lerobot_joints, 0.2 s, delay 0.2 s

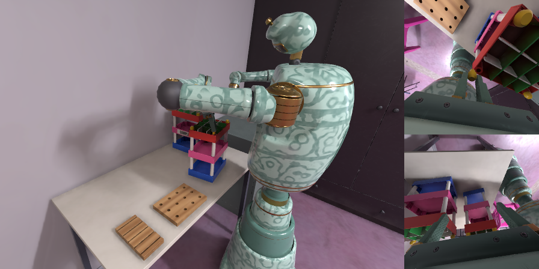R joints 86 82 -88 102 -90 90 -103, 398 -371 303, -1 50 -87, -100 -2 0, 110. L joints 97 24 -94 112 -103 100 73, 324 37 320, -28 -8 -96, 28 -96 0, 19. Torso joints 403. Base. Camera 4 827 679, 39 -82 -42, -89 -45 4
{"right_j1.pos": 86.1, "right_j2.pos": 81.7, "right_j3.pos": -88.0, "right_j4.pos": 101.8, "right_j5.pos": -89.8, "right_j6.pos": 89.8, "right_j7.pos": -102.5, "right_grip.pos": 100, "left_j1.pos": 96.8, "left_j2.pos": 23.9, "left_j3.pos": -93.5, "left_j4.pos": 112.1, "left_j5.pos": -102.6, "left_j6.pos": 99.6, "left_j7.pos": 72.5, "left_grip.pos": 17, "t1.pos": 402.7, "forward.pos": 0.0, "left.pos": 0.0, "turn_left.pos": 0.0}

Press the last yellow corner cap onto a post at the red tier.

{"right_j1.pos": 86.1, "right_j2.pos": 81.7, "right_j3.pos": -88.0, "right_j4.pos": 101.8, "right_j5.pos": -89.7, "right_j6.pos": 89.8, "right_j7.pos": -102.6, "right_grip.pos": 100, "left_j1.pos": 96.5, "left_j2.pos": 21.0, "left_j3.pos": -93.2, "left_j4.pos": 110.2, "left_j5.pos": -102.6, "left_j6.pos": 99.2, "left_j7.pos": 73.3, "left_grip.pos": 0, "t1.pos": 402.6, "forward.pos": 0.2, "left.pos": 0.1, "turn_left.pos": 0.0}
